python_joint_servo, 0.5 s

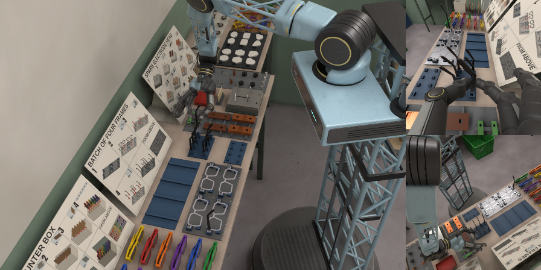R joints 42 83 -22 86 -111 -80 93, 498 -352 133, 32 75 -58, 92 -38 1, 3, tips 0 -14 175, 30 95 176, 0 12 178, -30 95 176. Torso joints 857. Camera 528 1028 1390, -2 -71 -71, -99 10 -7
arm.servo_j([0.726, 1.440, -0.384, 1.494, -1.934, -1.390, 1.625])
arm.gripper.move(0.003)
arm.move_thumb(0.000, -0.014, 0.175)
arm.move_index(0.030, 0.095, 0.176)
arm.move_middle(0.000, 0.012, 0.178)
arm.move_ring(-0.030, 0.095, 0.176)
torso.move(0.857)

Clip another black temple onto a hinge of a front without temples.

arm.servo_j([0.672, 1.273, -0.421, 1.660, -1.956, -1.420, 1.625])
arm.gripper.move(0.000)
arm.move_thumb(0.000, -0.005, 0.172)
arm.move_middle(0.000, -0.002, 0.172)
